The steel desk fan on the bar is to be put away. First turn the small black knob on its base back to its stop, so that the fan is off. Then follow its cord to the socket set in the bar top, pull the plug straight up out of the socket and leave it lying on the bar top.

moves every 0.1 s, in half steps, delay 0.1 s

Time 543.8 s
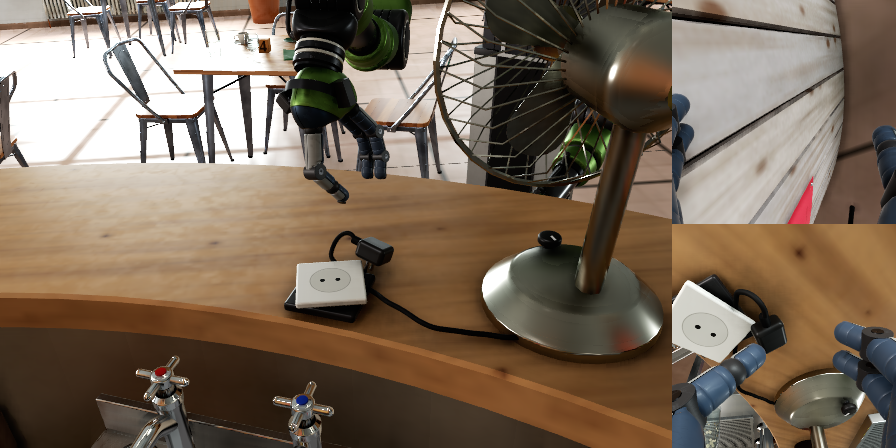C531 R500578420528595484567492573049t500478645i512544647m488544647e516563518 L569696466467588465561548564126t500575645i512426647m488426647e632606532

R436452559469522484500
R448468550475518488500
R466482533483510491500
R483492517492506497500
hold
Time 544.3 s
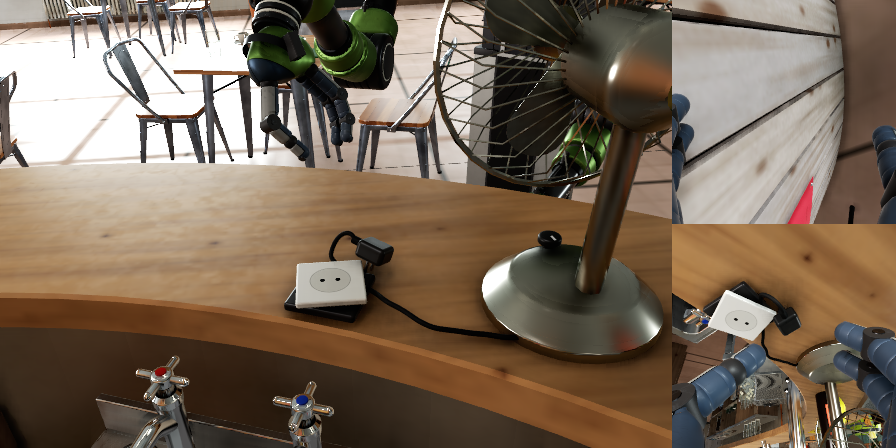C531 R489570429533587463576499565049t500478645i512544646m488544647e511572526 L569696466467588465561548564126t500575645i512426647m488426647e632606532

hold
hold
hold
hold
hold
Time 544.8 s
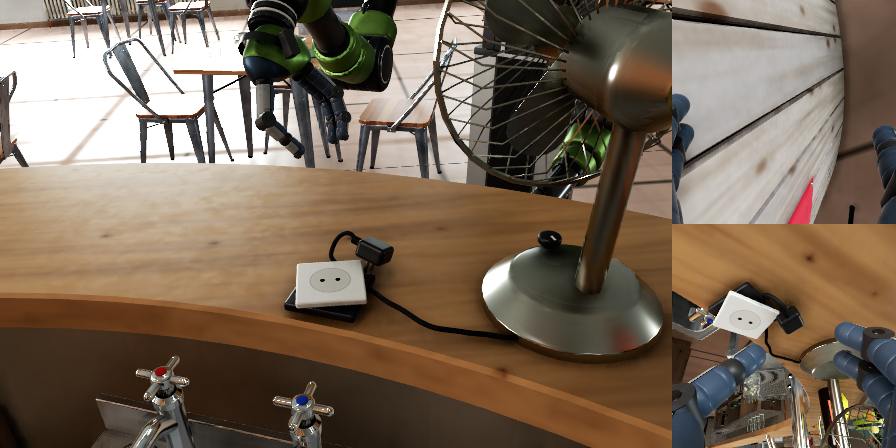C531 R489570429532587462577499564049t500478645i512544646m488544647e511572526 L569696466467588465561548564126t500575645i512426647m488426647e632606532

hold
hold
hold
hold
hold
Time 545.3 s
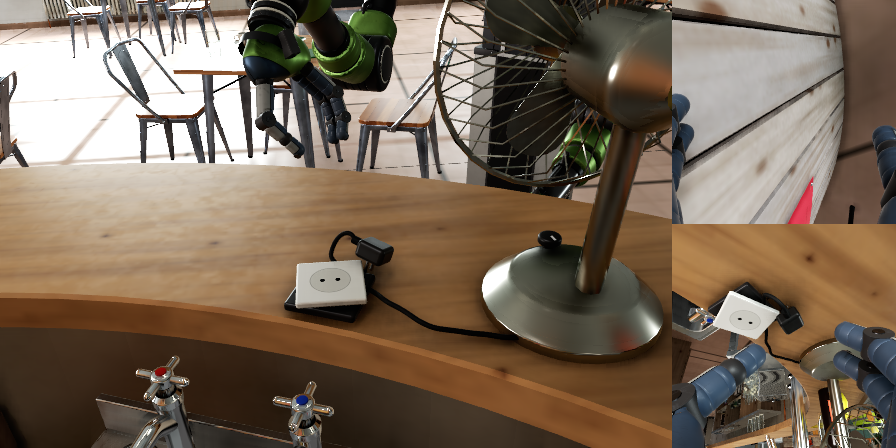C531 R489570429532587462576499564049t500478645i512544646m488544647e511572526 L569696466467588465561548564126t500575645i512426647m488426647e632606532

done
